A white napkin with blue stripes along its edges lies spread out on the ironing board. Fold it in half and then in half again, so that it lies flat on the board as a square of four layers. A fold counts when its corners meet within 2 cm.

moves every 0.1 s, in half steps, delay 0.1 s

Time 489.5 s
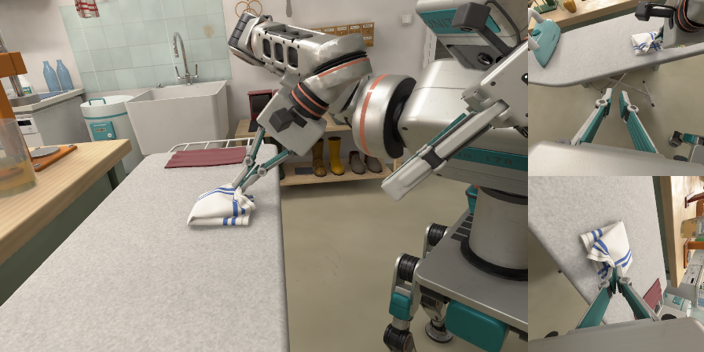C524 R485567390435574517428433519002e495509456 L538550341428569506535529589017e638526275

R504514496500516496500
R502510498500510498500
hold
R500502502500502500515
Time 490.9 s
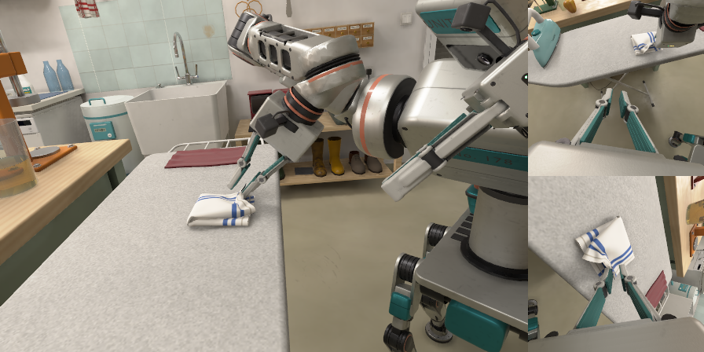C524 R485569390440576524429435527017e495509453 L538550341428569506535529589017e638526275

R521468491498498498500
R529454488498496494500
R529444488497486480500
R524444492496474464500
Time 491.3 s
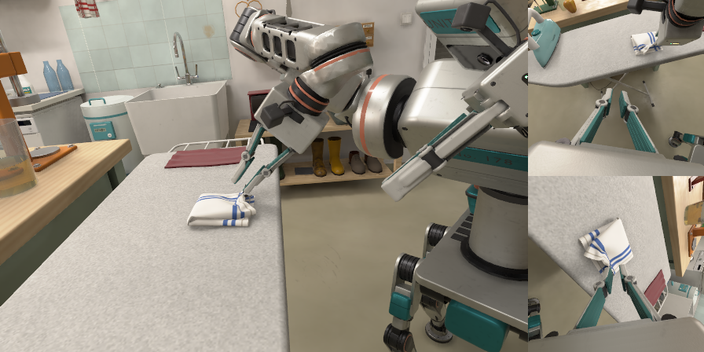C524 R488564389440577522428436527017e497506453 L538550341428569506535529589017e638526275

R510454497491462453500
R500466504489458449500
R494478504487460455500e468552566
R494484504489466463500
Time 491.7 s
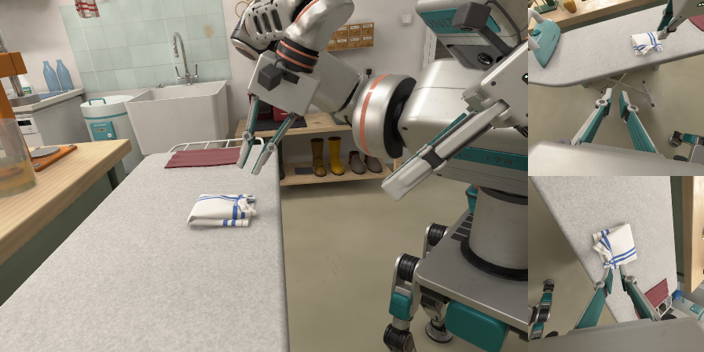C524 R490556388457590509411456514017e496508462 L538550341428569506535529589017e638526274

R496490504492476474500
R496492502495484482500
hold
hold
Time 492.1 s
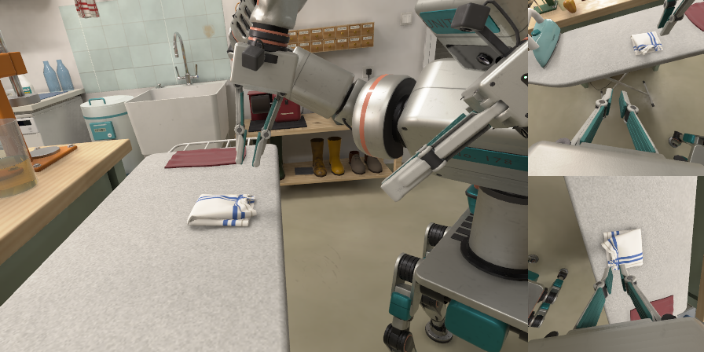C524 R490554389474596498403474500017e493514470 L537550341428569506535529589017e638526275

R500502500
hold
hold
hold
